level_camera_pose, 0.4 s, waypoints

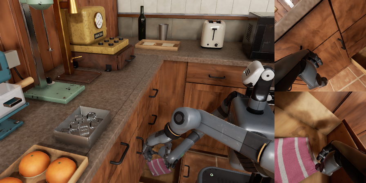R 224 1142 1061, 0 100 -10, 62 8 78, 10, tips 17 34 123, 25 61 124, 6 60 125, -14 58 121. L 79 575 595, 8 100 -2, 95 -8 -29, 42, tips 17 -17 123, 26 -76 125, 6 -76 125, -15 -76 121. Camera 1301, 0 44 90, 100 1 0
R556786515500600490562508578010t500500500i500500500m500500500r500500500 L520644399508600498595492471042t500500500i500500500m500500500r500500500

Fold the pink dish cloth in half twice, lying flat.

R558783523495599485538516591019t500494500i500503500m500504500r499506500
